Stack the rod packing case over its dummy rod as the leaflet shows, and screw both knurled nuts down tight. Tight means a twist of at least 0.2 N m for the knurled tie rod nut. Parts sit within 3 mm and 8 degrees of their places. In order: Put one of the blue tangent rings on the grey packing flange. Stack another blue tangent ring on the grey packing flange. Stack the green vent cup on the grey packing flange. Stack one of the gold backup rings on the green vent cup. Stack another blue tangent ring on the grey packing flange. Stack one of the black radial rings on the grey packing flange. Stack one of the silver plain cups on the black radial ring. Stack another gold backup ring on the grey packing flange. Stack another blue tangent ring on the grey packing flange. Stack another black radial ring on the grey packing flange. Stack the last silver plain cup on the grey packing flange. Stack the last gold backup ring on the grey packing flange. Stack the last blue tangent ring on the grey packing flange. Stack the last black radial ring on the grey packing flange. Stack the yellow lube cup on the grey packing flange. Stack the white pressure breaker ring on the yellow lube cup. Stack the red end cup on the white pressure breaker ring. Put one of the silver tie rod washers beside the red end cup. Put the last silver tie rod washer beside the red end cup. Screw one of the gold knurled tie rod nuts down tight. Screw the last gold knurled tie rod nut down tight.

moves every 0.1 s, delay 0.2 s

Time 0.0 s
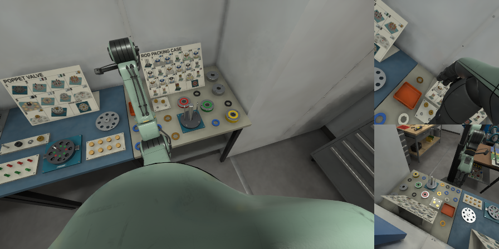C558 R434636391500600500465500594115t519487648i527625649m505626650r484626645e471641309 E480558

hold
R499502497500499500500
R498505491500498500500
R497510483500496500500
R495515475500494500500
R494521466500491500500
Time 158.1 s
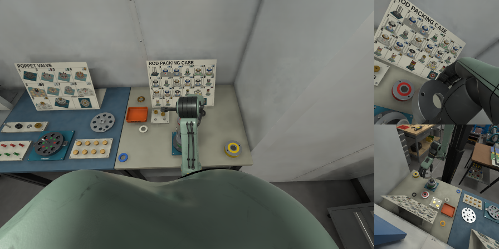C558 R501665362502600504523496597088t520504649i527611650m505611650r484606645e504666264 E534558

R490507488
R494505494
R497503498
R499502500t500533498
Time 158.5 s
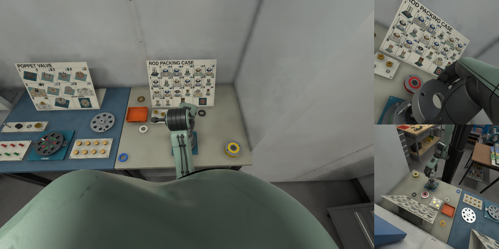C558 R496667355501600503524497597088t520504649i527611650m505611650r484606645e504667258 E534558

hold
hold
hold
R500500501498499499500
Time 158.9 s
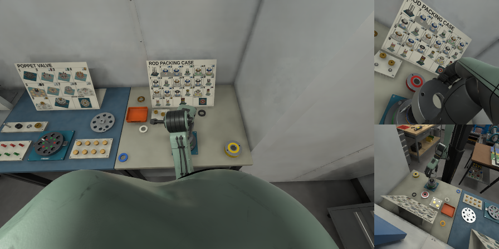C558 R495669354501600502523497597088t520504649i527611650m505611650r484606645e504667257 E534558

R500503501496498499500
R499505501
R500507500
R500504499
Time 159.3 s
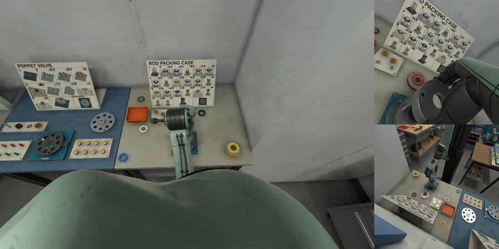C558 R495671355502600499522501598088t520504649i527611650m505611650r484606645e504667258 E534558

hold
hold
R500503500
R500509500
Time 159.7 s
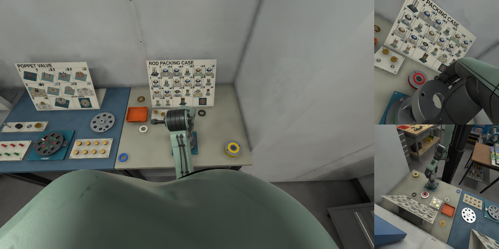C558 R495672355502600499522501598088t520504649i527611650m505611650r484606645e504667258 E534558

R500516500
R500522500501500500500
R500527500
R499528500
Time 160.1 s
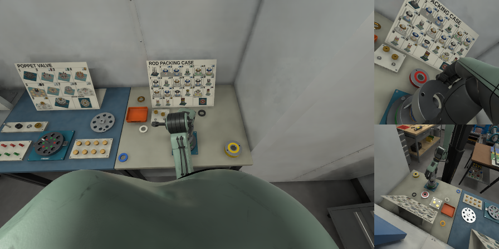C558 R495680355502600499522500598088t520504649i527610650m505611650r484606645e505667253 E534558

R500526500
R500523500
R500516500
R500508500
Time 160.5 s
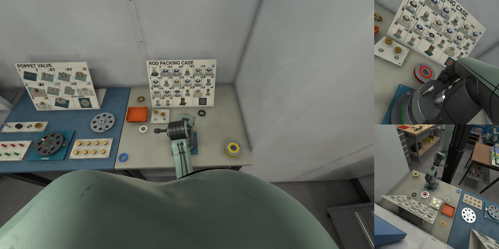C558 R495690355502600499522500598088t520504649i527611650m505611650r484606645e506668248 E534558

R500502500
R500500500
hold
hold
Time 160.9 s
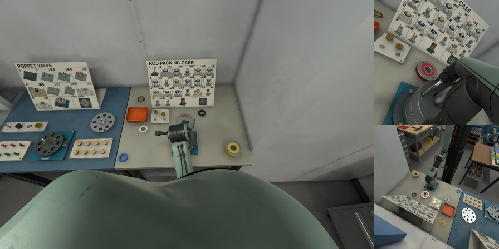C558 R495694355502600500522500598088t520503649i527610650m505611650r484606645e506668246 E534558

R500500500t500525499i499485500m501491499
Rt500508500i500495500m500497500
Rt500499500i500501500m500501500
R500498500r500501500
Ri500501500m500501500r500502500
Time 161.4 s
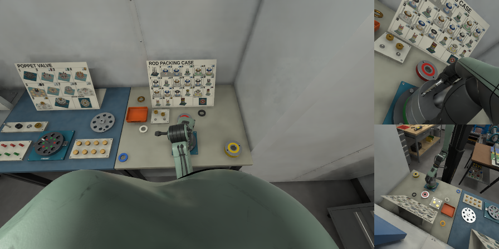C558 R495695355502600500522500598090t520502649i527611650m505611650r484606645e506668245 E534558

Rt500500501i500501500m500501500
Rt500498500i500503500m500503500r500504500
Rt500493500i500507500m500506500r500508500
Rt500490499i500509500m500509500r500515500
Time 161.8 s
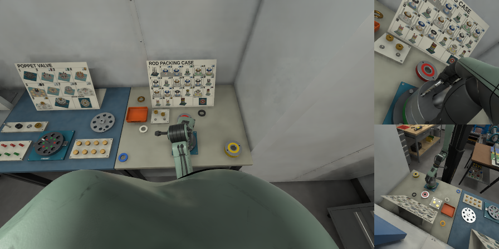C558 R495694355502600500522500598093t520501649i527613650m505613650r484607645e506668246 E534558

Rt500491499i500507500m500508500r500513500
Rt500495499
Rr500503500
hold
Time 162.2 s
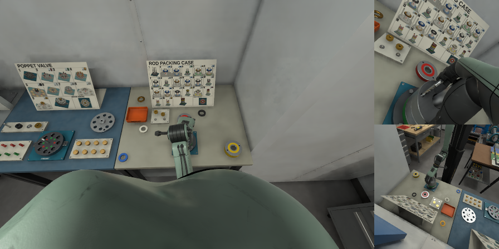C558 R495694355502600500522500598113t520491648i527623650m505622650r484621645e506668246 E534558

Ri500502499
hold
hold
R500498500i500504499
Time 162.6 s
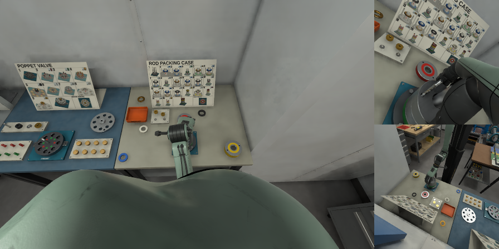C558 R495694355502600500522500598113t519489648i527620651m505623650r484625645e506668246 E534558

R501493500
R501487500
R500478500
R499469499
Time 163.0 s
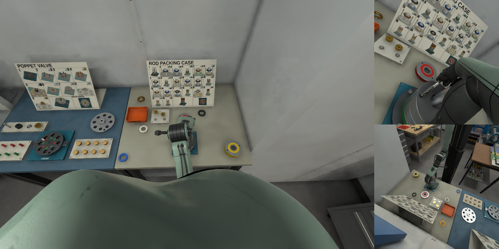C558 R495691355502600500522500598115t519489648i527623650m505623650r484625645e506668247 E534558

R499464500
R500465500499500500500
R500473501
R500483500
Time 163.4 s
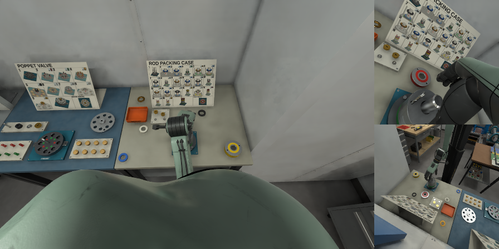C558 R495679355502600500522499598115t519489648i527623650m505623650r484625645e505668252 E534558

R500492500499500499500
hold
hold
hold
